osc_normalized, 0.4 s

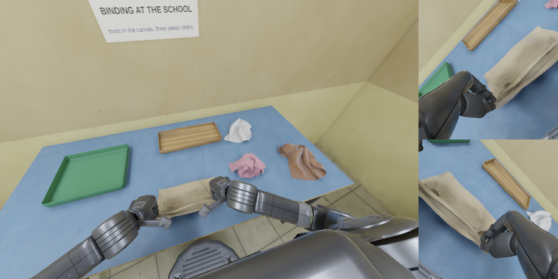R 277 -114 86, -7 0 -100, 98 17 -7, 0, tips 16 37 126, 23 50 126, 4 50 126, -13 47 122, -28 49 110. L 280 128 85, -6 1 -100, -98 17 6, 0, tips 15 -38 126, 22 -50 126, 4 -52 126, -13 -46 122, -28 -49 109. Base. Camera 68 -22 663, 66 -19 -72, -27 -96 0

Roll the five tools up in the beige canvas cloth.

[0.167, -0.022, 0.099, -0.004, -0.012, -0.001, 1.00, 0.000, 0.000, 0.000, 0.000, 0.000, 0.000, 0.000, 0.000, 0.000, 0.000, 0.000, 0.000, 0.000, 0.000, 0.000, 0.162, -0.013, 0.110, 0.000, 0.000, 0.000, 1.00, 0.000, 0.000, 0.000, 0.000, 0.000, 0.000, 0.000, 0.000, 0.000, 0.000, 0.000, 0.000, 0.000, 0.000, 0.000, 0.000, 0.000, 0.000]
